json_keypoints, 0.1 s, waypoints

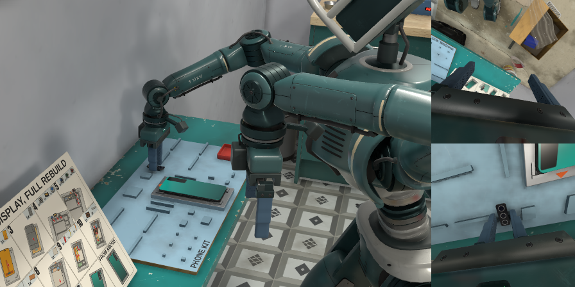R 476 -438 808, 0 0 -100, 34 94 0, 28. L 307 282 1098, 0 0 -100, 0 100 0, 110. Base. Camera 456 1147 1625, -8 -90 -43, -100 7 4
{"right": {"points": [476.1, -438.2, 928.2, 468.2, -461.0, 808.2, 484.7, -415.6, 808.2]}, "left": {"points": [306.6, 282.0, 1218.3, 306.5, 347.0, 1098.3, 306.6, 217.0, 1098.3]}, "base": [0.0, 0.0, 0.000]}

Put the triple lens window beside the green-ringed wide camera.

{"right": {"points": [476.5, -438.2, 928.4, 470.2, -454.7, 808.4, 482.5, -421.6, 808.4]}, "left": {"points": [306.5, 282.0, 1218.3, 306.4, 347.0, 1098.3, 306.5, 217.0, 1098.3]}, "base": [0.4, 0.6, 0.001]}
